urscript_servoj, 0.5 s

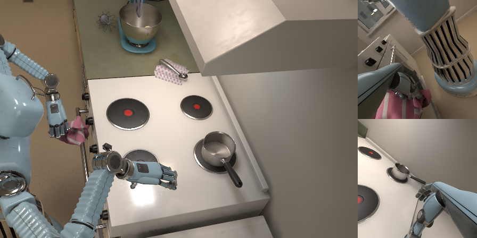R joints 104 91 -60 125 -104 77 -117, 550 -201 1062, 0 0 -100, 100 0 0, 108, tips 16 23 126, 25 155 127, 7 155 127, -11 156 122, -28 156 103. L joints 92 130 -126 130 130 -46 -102, 229 322 756, -2 21 -98, -9 97 21, 0, tips 15 -80 126, 24 -92 127, 5 -93 127, -11 -90 122, -28 -92 106. Torso joints 261. Camera 283 -840 2183, 29 60 -74, 95 -26 16
servoj([1.8067, 1.5868, -1.0539, 2.1777, -1.8112, 1.3445, -2.0430]) # right
rq_move(0) # right
set_thumb([0.016, 0.023, 0.126]) # right
set_index([0.025, 0.155, 0.127]) # right
set_middle([0.007, 0.155, 0.127]) # right
set_ring([-0.011, 0.156, 0.122]) # right
set_little([-0.028, 0.156, 0.103]) # right
servoj([1.6140, 2.2744, -2.1925, 2.2756, 2.2713, -0.7997, -1.7874]) # left
rq_move(255) # left
set_thumb([0.015, -0.080, 0.126]) # left
set_index([0.024, -0.092, 0.127]) # left
set_middle([0.005, -0.093, 0.127]) # left
set_ring([-0.011, -0.090, 0.122]) # left
set_little([-0.028, -0.092, 0.106]) # left
set_torso([0.261])

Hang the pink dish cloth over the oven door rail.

servoj([1.8091, 1.5871, -1.0524, 2.1767, -1.8082, 1.3470, -2.0446]) # right
servoj([1.5212, 2.0503, -2.2269, 2.1757, 2.3978, -0.6420, -1.9490]) # left
set_thumb([0.018, -0.098, 0.118]) # left
set_index([0.022, -0.081, 0.123]) # left
set_middle([0.005, -0.085, 0.125]) # left
set_torso([0.260])
